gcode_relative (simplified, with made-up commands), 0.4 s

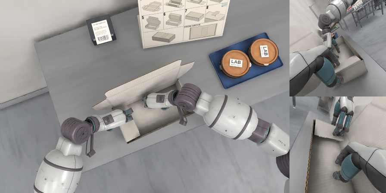R 828 -95 23, 0 -2 -100, 48 88 -2, 31, tips 20 30 153, 30 80 154, 6 83 154. L 807 81 77, 2 -16 -99, -13 98 -16, 44, tips 22 -26 153, 30 -90 155, 6 -90 154. Base. Camera 706 6 1079, 17 -6 -98, -33 -94 0

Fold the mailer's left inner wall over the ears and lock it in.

T1 G91 G1 X0.0 Y0.0 Z0.0 A0.0 B0.0 C0.0 S29.3
T2 G91 G1 X-0.1 Y-0.9 Z-2.0 A3.2 B0.3 C-0.6 S43.9
